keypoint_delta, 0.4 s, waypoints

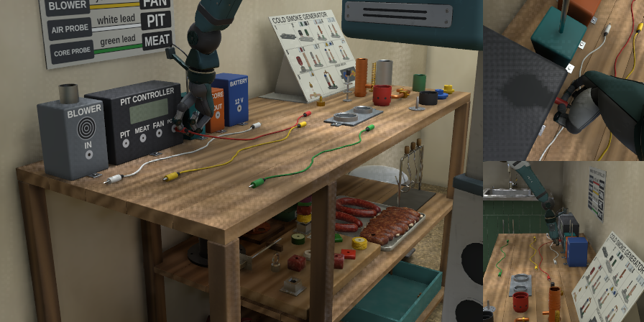R -149 356 1340, -56 77 -30, 54 61 58, 0, tips 18 36 106, 20 57 107, 7 45 63. Base. Camera 1192, -1 30 95, 100 2 0

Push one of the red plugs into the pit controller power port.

R498501502499500501499500501t503517490i502484490m500500500 B500500500
